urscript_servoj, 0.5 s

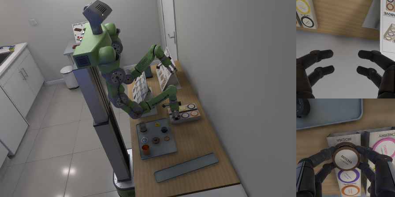R joints -24 -5 21 82 140 116 80, 436 -43 56, 6 0 -100, 8 100 1, 36, tips 18 -26 146, 18 26 146, -18 25 147, -18 -24 146. L joints 6 -28 57 100 136 123 49, 499 247 292, 50 7 -86, -15 99 0, 46, tips 19 31 131, 18 -31 131, -18 -31 131, -18 31 131. Torso joints 834. Base. Camera 257 -1237 1203, -1 79 -61, 98 -11 -15
servoj([-0.4230, -0.0858, 0.3645, 1.4292, 2.4396, 2.0329, 1.3917]) # right
rq_move(181) # right
set_thumb([0.018, -0.026, 0.146]) # right
set_index([0.018, 0.026, 0.146]) # right
set_middle([-0.018, 0.025, 0.147]) # right
set_ring([-0.018, -0.024, 0.146]) # right
servoj([0.1074, -0.4883, 1.0035, 1.7468, 2.3754, 2.1535, 0.8538]) # left
rq_move(162) # left
set_thumb([0.019, 0.031, 0.131]) # left
set_index([0.018, -0.031, 0.131]) # left
set_middle([-0.018, -0.031, 0.131]) # left
set_ring([-0.018, 0.031, 0.131]) # left
set_torso([0.834])
set_base([0.000, 0.000, 0.0000])

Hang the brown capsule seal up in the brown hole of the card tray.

rq_move(127) # right
set_thumb([0.018, -0.041, 0.146]) # right
set_index([0.018, 0.041, 0.146]) # right
set_middle([-0.018, 0.041, 0.147]) # right
set_ring([-0.018, -0.041, 0.147]) # right
set_base([0.000, 0.000, -0.0002])
